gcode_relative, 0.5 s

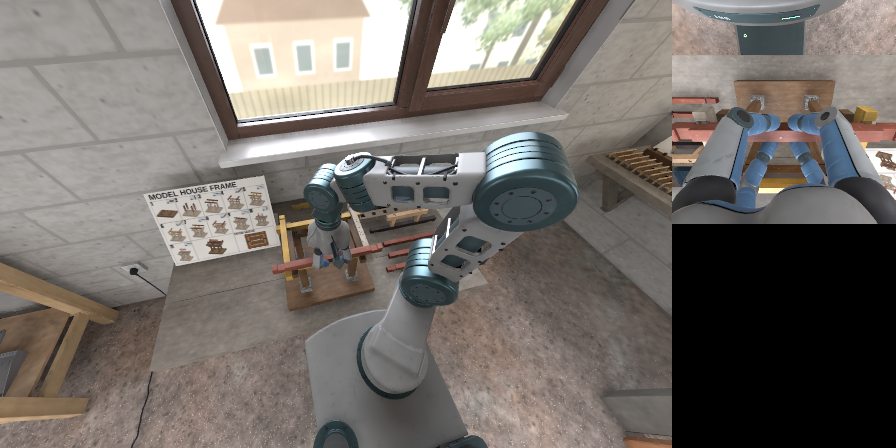R 329 82 266, 0 0 -100, 72 70 0, 26, tips 0 -20 157, 20 0 157, 0 25 157, -25 0 157. Base. Head -14 52. Camera 13 144 821, 60 -15 -78, -25 -97 0

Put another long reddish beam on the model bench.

G91 G1 X0.9 Y-8.4 Z25.9 A0.0 B0.0 C0.0 S11.2
